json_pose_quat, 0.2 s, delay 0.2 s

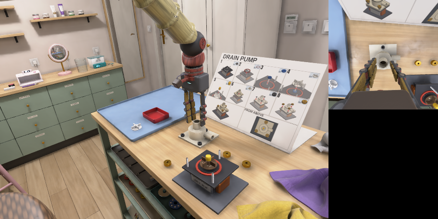R 725 117 85, 1 0 -100, 3 -100 0, 44. Camera 209 -385 466, 54 73 -42, 77 -63 -11
{"arm": {"position": [0.725, 0.117, 0.085], "rotation": [0.002, -1.000, -0.016, -0.007], "gripper": 0.044}}

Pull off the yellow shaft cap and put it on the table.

{"arm": {"position": [0.693, 0.079, 0.132], "rotation": [0.001, -1.000, -0.016, -0.006], "gripper": 0.027}}
